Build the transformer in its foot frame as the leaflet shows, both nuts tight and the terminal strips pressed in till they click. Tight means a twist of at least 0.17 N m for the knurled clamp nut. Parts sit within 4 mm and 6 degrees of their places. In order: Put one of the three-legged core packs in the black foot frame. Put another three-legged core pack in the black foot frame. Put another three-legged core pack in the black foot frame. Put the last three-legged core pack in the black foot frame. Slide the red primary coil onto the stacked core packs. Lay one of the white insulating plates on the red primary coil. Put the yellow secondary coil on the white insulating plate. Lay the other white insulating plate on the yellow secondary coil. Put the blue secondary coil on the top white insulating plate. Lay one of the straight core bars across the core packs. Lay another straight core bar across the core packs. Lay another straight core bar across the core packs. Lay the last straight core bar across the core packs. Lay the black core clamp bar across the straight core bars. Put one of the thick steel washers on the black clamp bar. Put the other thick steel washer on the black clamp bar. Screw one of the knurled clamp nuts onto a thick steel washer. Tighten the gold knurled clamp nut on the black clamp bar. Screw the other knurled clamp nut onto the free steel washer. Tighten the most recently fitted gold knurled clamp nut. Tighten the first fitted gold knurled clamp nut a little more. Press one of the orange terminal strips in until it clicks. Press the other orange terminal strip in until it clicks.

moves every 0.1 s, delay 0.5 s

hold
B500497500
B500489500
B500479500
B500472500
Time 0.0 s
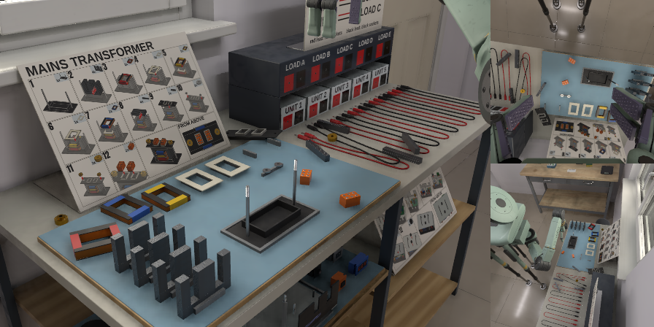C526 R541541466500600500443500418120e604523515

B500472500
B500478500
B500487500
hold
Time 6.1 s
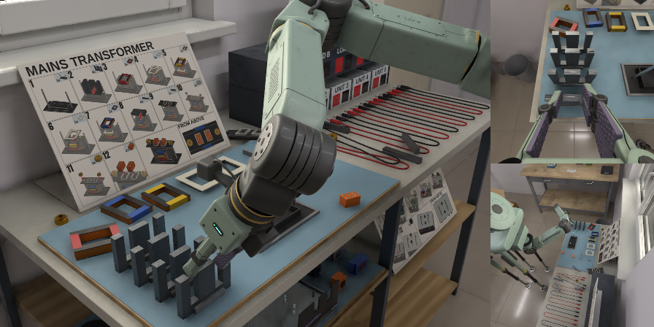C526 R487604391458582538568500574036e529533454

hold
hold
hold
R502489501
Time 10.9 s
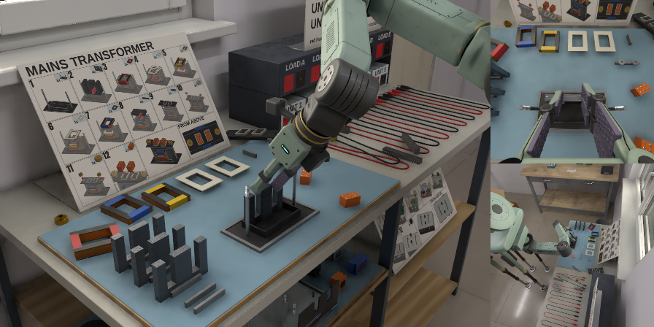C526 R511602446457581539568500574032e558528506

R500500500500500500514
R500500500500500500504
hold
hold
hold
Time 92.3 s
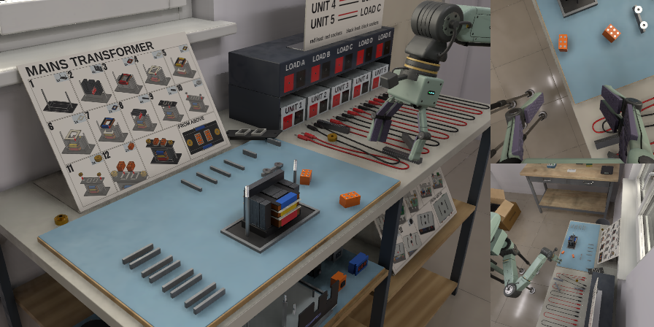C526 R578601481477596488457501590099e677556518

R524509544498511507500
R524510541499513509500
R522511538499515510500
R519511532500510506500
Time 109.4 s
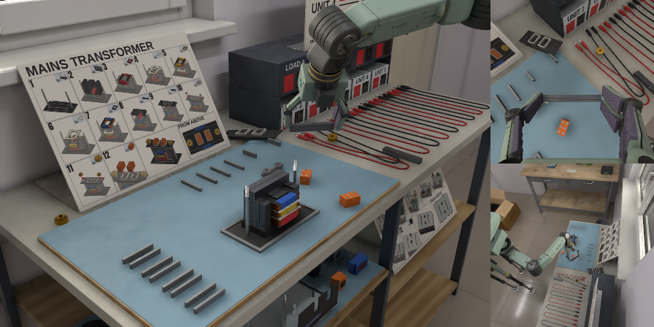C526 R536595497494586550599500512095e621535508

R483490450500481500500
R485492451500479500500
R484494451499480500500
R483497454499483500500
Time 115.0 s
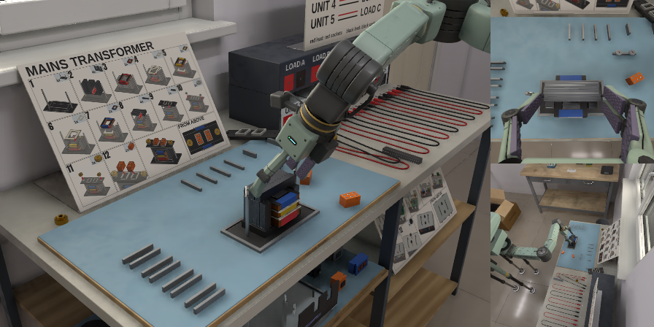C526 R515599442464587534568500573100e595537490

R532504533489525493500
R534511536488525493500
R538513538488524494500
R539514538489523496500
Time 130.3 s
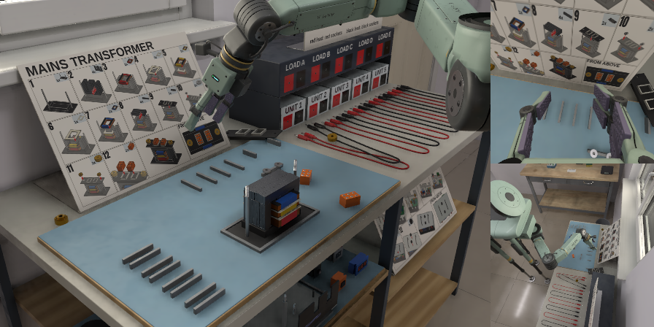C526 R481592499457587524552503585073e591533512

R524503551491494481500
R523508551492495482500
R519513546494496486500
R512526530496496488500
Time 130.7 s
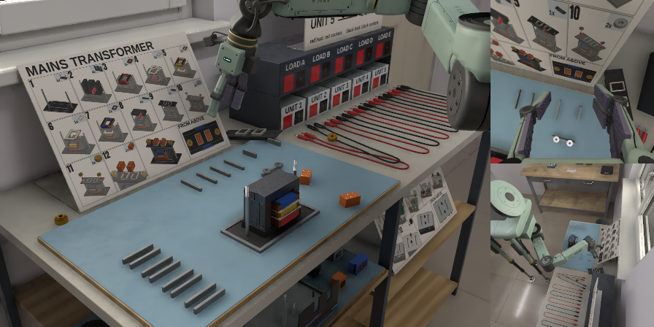C526 R490593521475596509547504588073e597535513

R507537516497496489500
R502538505499498493500
R500529500
R499515498
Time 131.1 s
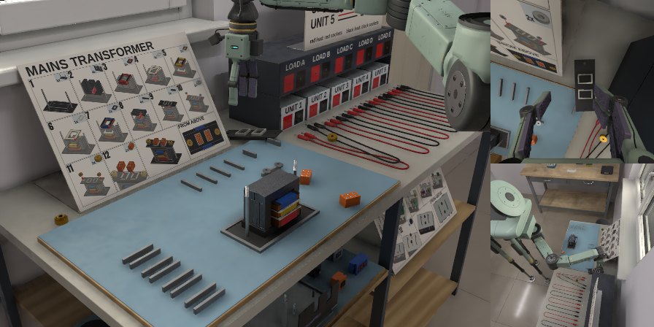C526 R499594541496600495542506591073e587537513

R499505499
hold
hold
R497503499
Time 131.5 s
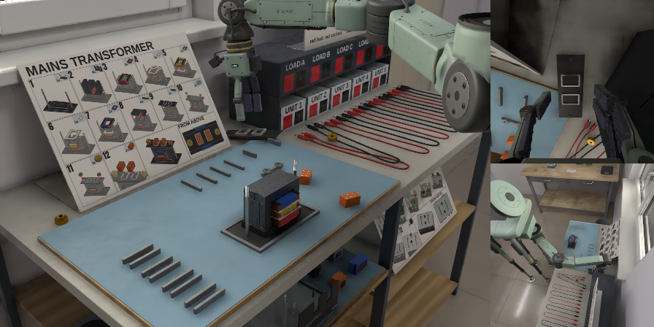C526 R503609549511599489538506592073e576544513

R494506499499500499500
R495511498
R498515498500500500500
R499515498
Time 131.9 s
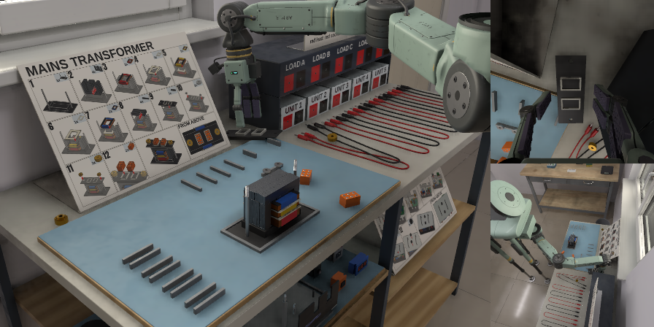C526 R503611549511599490538505592073e576546514

R499514499
R499509500
R499503500500500500460
R500499500500500500460
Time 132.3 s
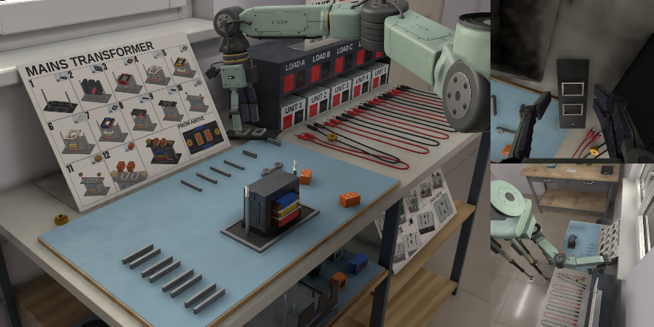C526 R501615548512599489538506592073e574548513

R500500500500500500460
R500500500500500500460
R500500500500500500460
R500500500500500500490
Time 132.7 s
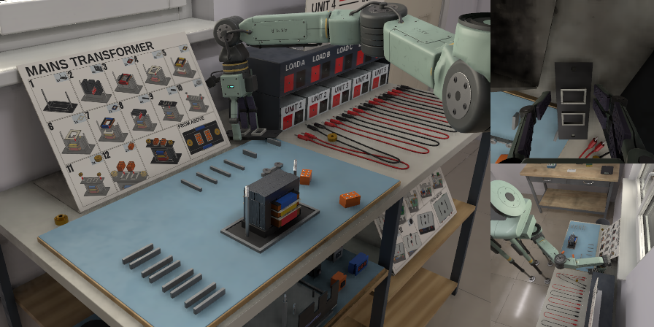C526 R501620548512599489538505592073e574550514

R500500500500500500490
R500500500500500500490
R500498499
R502490498
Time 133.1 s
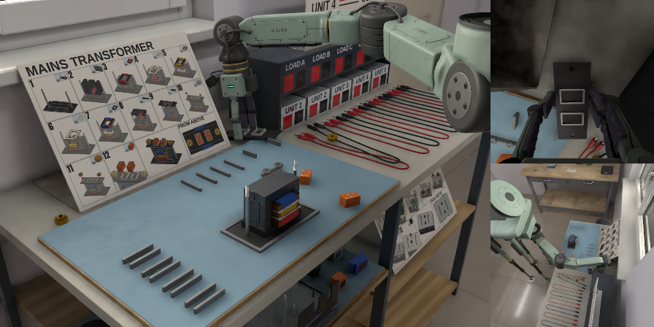C526 R501619548512599489538505592058e574550514

R505480497
R511475492500498501500
R517475485500494501500
R524474478500489501500
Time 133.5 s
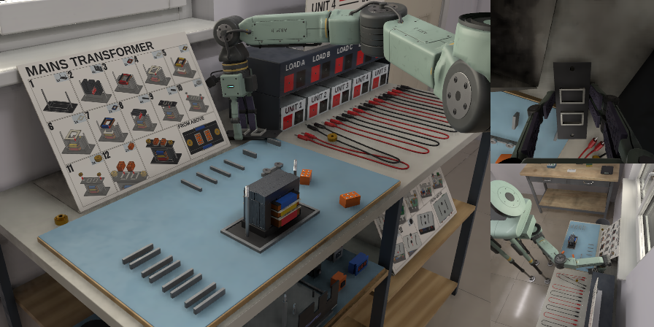C526 R501619548512599489538505592058e573550514

R529473472501486501500e539476499
R527472466500486501500
R522472460500487500500
R513476453500485501500
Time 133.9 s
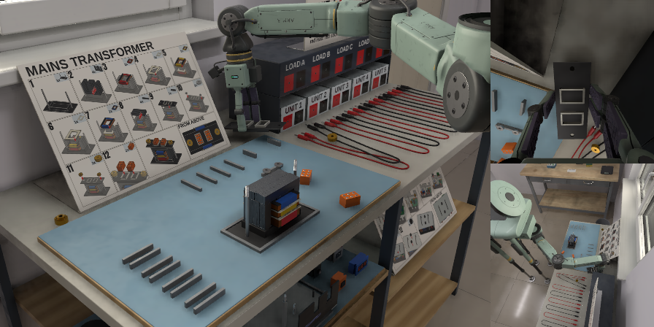C526 R504612545511599490536505593058e578546514

R505482448500483501500
R499487445499482501500
R495490445499483501500
R494491444499483502500
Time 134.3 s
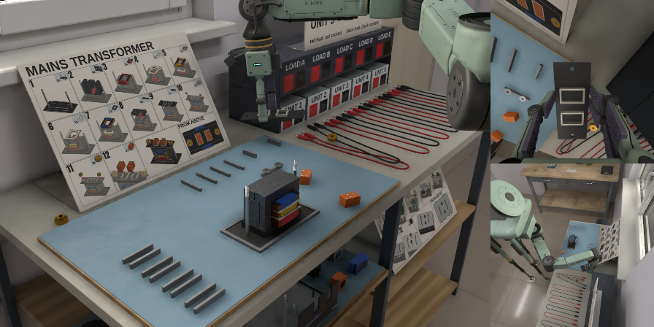C526 R515600532510599494517504598058e594537514

R495490444500484502500
R495489446500485501500
R495488446499485501500
R495489446499485502500
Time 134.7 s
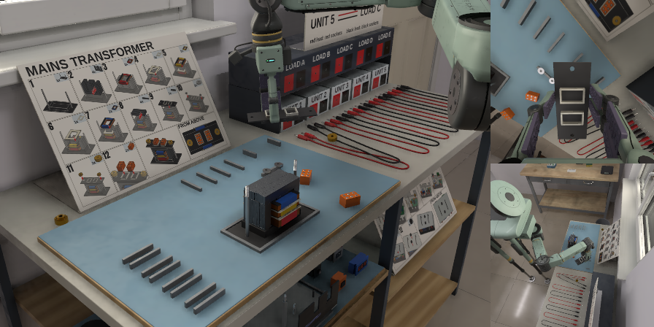C526 R517593511509600498493503600058e602531511

R495490447499485502500
R494490447499484502500
R493491447499483502500
R492493446499480502500
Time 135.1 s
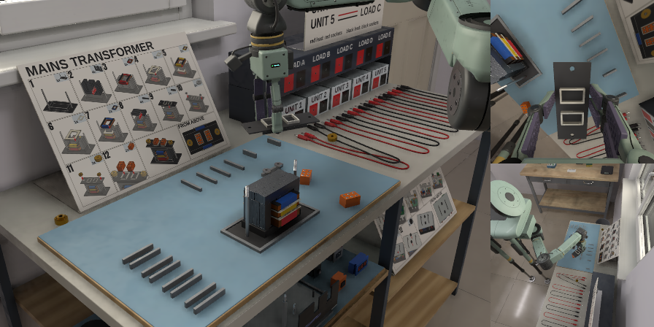C526 R514589487507600501470501595058e599527511

R492495449499479502500
R494503455498484502500e462516499
R496511463498490501500e465523501
R498519480499495500500e479518501
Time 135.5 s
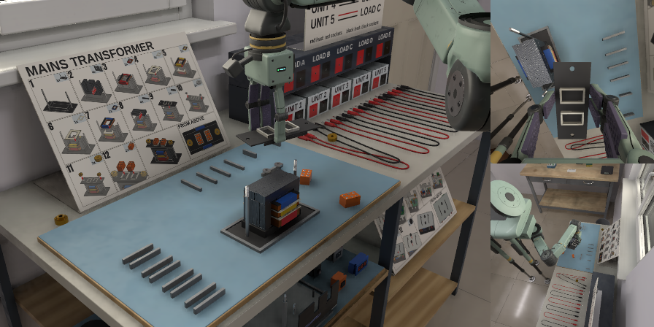C526 R512585465503600501449500586058e590524510

R499521493
R500513499
R500503501
hold
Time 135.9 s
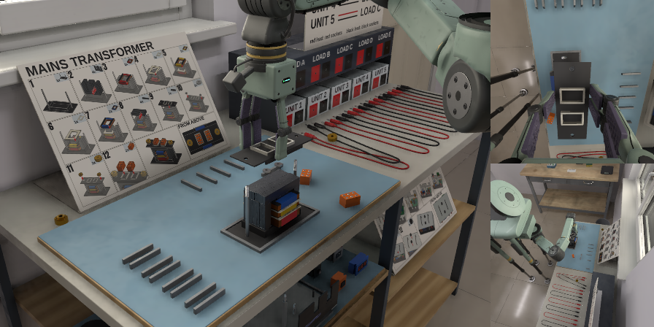C526 R510585444500600500428500570058e574525508

hold
R500500500
R501501499501500501500
R502503498
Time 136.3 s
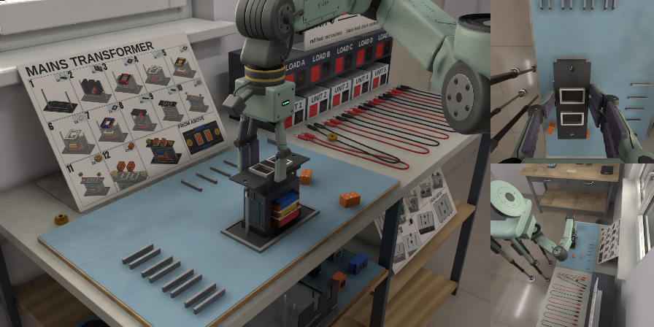C526 R509592441501600500426500568058e568531509

R502503498
R501503499
R501502499
R501502500
R500502500
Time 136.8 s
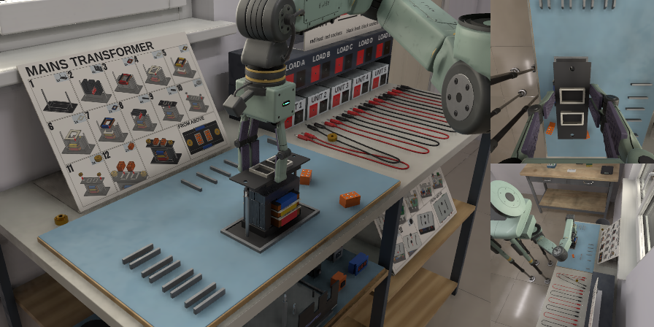C526 R509592441500600500427500568058e569531509

R500503500
R500504499
R500504499
R501504499
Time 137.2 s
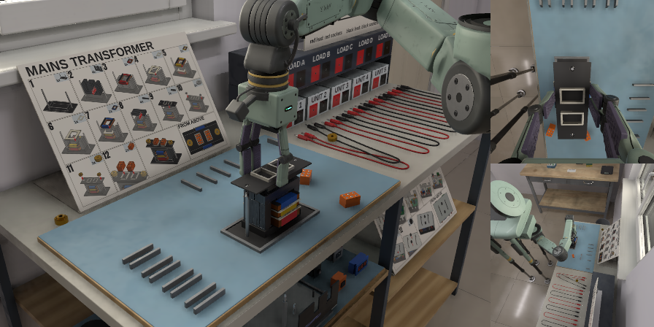C526 R510594440499600501427499568058e568531509

R501505500
R501505500
R501504500
R501502499
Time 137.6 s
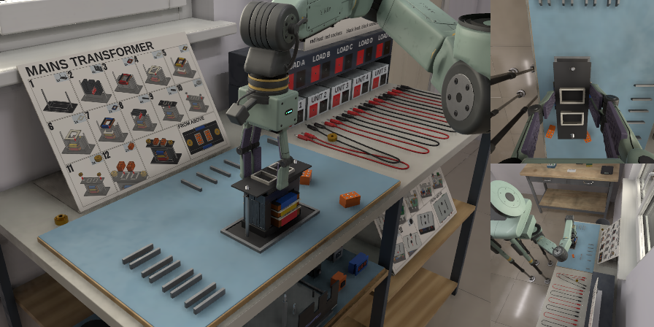C526 R510596440499600501427499568058e568532509

R500499500
R501499500
hold
hold
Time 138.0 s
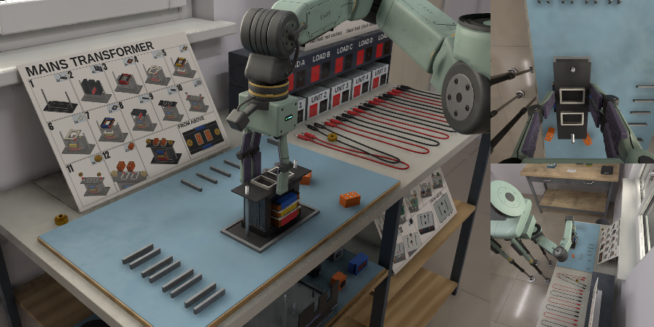C526 R510598440499600501427499568058e568533509

hold
hold
R501500499500500500514
R501500499500500500508
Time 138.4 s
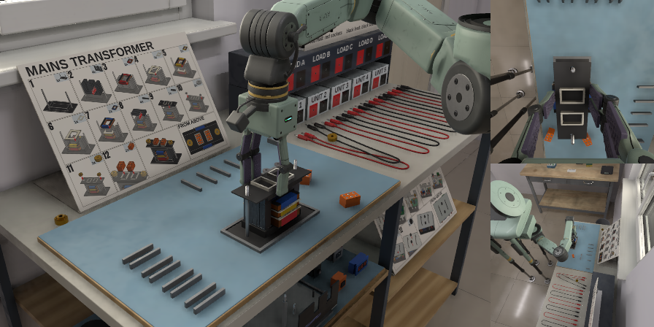C526 R510598440499600501427499568058e568533509

hold
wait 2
R501492500
R501482500
R502476506
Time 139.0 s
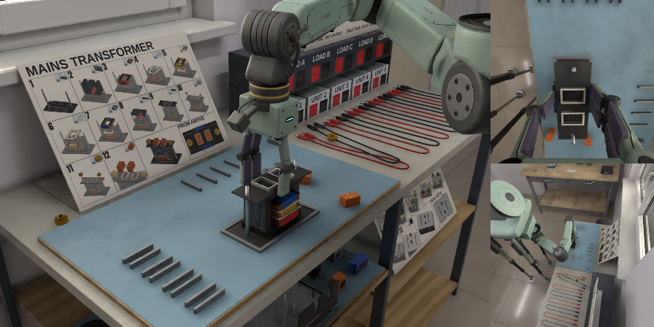C526 R510598440499600501427499568064e568533509

R502477514500500500464
R502488529
R502501544500500499500
R503510553
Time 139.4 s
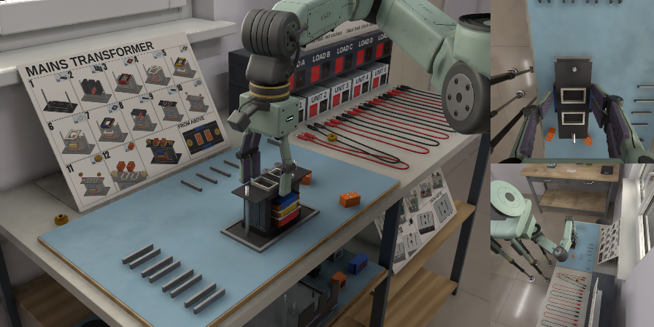C526 R510598440499600501427499568066e568532509

R503513554
R502515553
R501515551
R501517551500500500500
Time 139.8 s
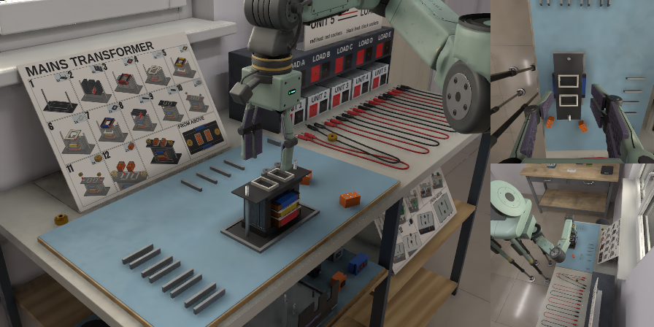C526 R511589444499600501427499568064e575530510

R501520552
R501525540
R500531524
R500531509
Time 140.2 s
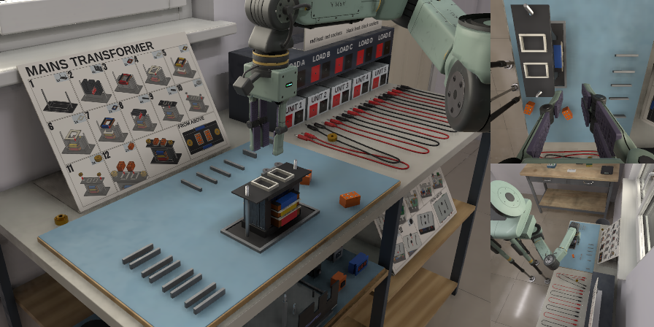C526 R512594469500600500427500568030e591538514

R500528502
R500517498
R500508498
hold
